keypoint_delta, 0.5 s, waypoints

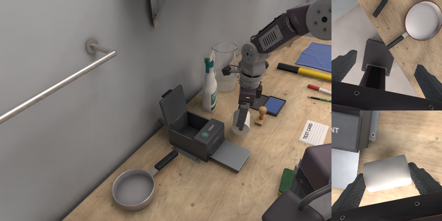R 205 636 698, -9 100 3, 27 0 96, 80. L 131 320 95, 0 100 0, -11 0 99, 110. Camera 740, -7 64 77, 99 11 0

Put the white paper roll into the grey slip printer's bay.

R487441499495500509499500496 L500500500
